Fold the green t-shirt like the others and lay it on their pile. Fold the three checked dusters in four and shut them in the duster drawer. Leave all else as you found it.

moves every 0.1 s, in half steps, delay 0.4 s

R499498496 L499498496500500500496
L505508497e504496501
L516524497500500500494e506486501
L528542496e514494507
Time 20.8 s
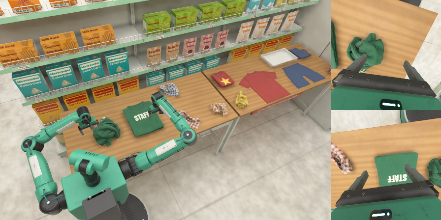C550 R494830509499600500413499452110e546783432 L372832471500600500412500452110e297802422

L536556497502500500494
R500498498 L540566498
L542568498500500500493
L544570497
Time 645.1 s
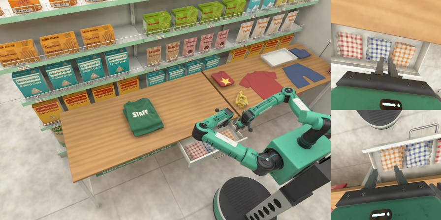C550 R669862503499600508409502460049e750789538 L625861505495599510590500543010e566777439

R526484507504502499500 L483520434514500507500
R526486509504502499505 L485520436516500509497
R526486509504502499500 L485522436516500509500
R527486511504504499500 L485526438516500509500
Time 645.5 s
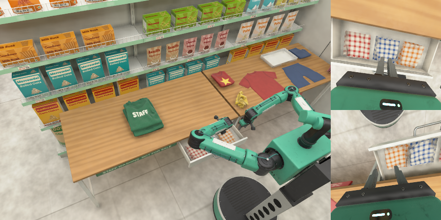C550 R674859505500600510408504461049e755785538 L618864492490597522590500543010e558777425

R527484511506504499500 L487530437518500509500
R527484511508504498500 L491530436520500510500
R527486511508504498500 L495530436520500510500
R526486509506504499504e518484500 L498532437520500510495e500522467
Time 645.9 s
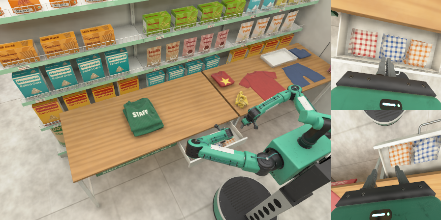C550 R679856507501599513407506463054e760783539 L614868478484593533590500543004e554782411

R524486509506504499500e518484500 L499534443522500510500e502548440
R527486511506504501500e518488500 L500534447523500512500e508564427
R528486509508504498500 L494544450523500514500e511560441
R531486510508504498500 L495552464527500513500e514558456
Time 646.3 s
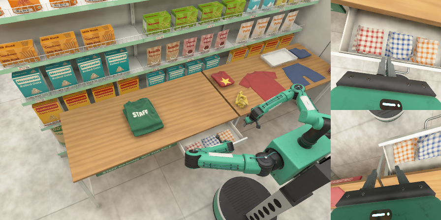C550 R684853510502598518406508466055e765781539 L612875464478586546590500543004e551789397

R529488513508504498500 L492558481529500513500e517562474
R529486513508506500505 L493558493529500515500
R526488509506504501500 L494556501525502513500
R522490508504502499497 L496548503520500510500
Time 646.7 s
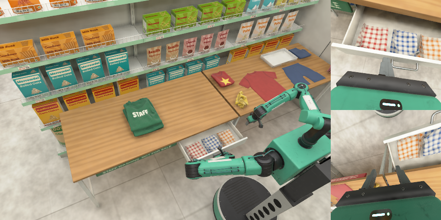C550 R690851512504597523405511469058e769777539 L611885453471575560590501543000e553800385

R518494507504502499500 L498538502516500507500
R513496504504502499500 L500526502511500504500
L500512502505500503500
hold
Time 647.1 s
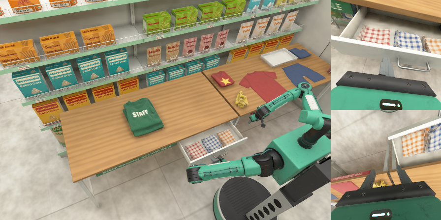C550 R695848515504596527405512473062e775776538 L610897452465559573590501543000e556813383

R502498500
L502498500
hold
hold
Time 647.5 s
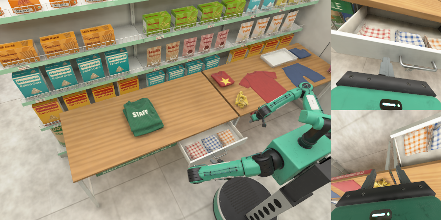C550 R697847516505595529404513474059e776775538 L609902453463553577590501543000e559819384

L500498502
L499498506
L496496511
L494496511
L494498511
L495498513
